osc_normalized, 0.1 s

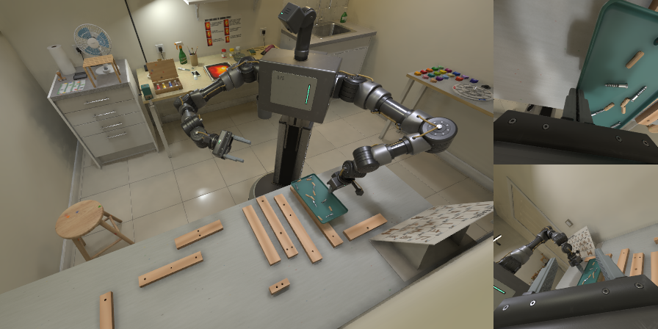R 537 -68 360, 0 100 0, 87 0 -49, 70. L 359 312 87, -13 -23 -97, 77 -64 5, 2. Base. Camera 1126 229 975, -62 -30 -73, -42 91 -2

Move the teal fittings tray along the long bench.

[0.000, 0.007, 0.000, 0.000, 0.000, 0.000, -0.28, 0.000, 0.000, 0.000, 0.000, 0.000, 0.000, 1.00, 0.000, 0.000, 0.091]
